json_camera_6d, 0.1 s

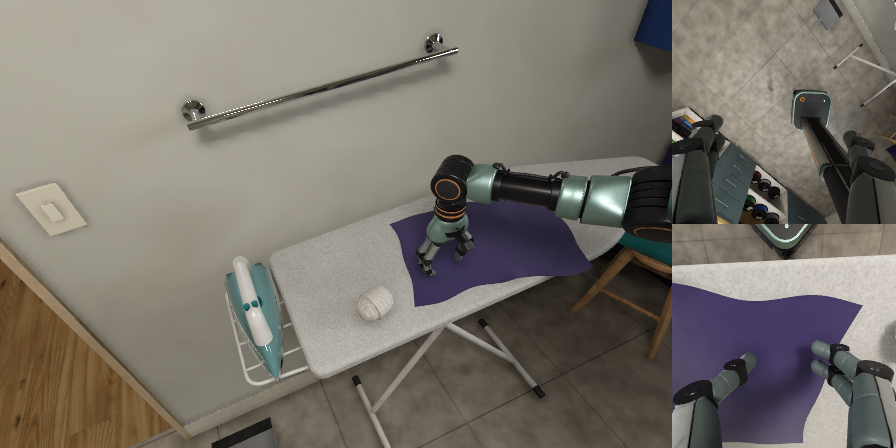R 246 86 912, 11 73 68, -92 33 -21, 60, tips 0 -39 146, 12 38 146, -12 38 147. L 4 332 79, 12 73 68, 39 -66 64, 126, tips 0 75 145, 12 -74 147, -12 -74 147. Camera 1635, -11 -73 -68
{"right": {"position": [0.246, 0.086, 0.912], "rotation": [0.379, 0.601, -0.704, -0.919, 0.332, -0.212], "gripper": 0.060, "thumb": [0.000, -0.039, 0.146], "index": [0.012, 0.038, 0.146], "middle": [-0.012, 0.038, 0.147]}, "left": {"position": [0.004, 0.332, 0.079], "rotation": [-0.915, -0.187, 0.357, 0.387, -0.661, 0.643], "gripper": 0.126, "thumb": [0.000, 0.075, 0.145], "index": [0.012, -0.074, 0.147], "middle": [-0.012, -0.074, 0.147]}}

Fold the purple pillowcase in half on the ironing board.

{"right": {"position": [0.248, 0.100, 0.926], "rotation": [0.379, 0.601, -0.704, -0.919, 0.332, -0.212], "gripper": 0.060, "thumb": [0.000, -0.039, 0.146], "index": [0.012, 0.038, 0.146], "middle": [-0.012, 0.038, 0.147]}, "left": {"position": [0.003, 0.332, 0.079], "rotation": [-0.915, -0.188, 0.357, 0.386, -0.661, 0.643], "gripper": 0.126, "thumb": [0.000, 0.075, 0.145], "index": [0.012, -0.074, 0.147], "middle": [-0.012, -0.074, 0.147]}}
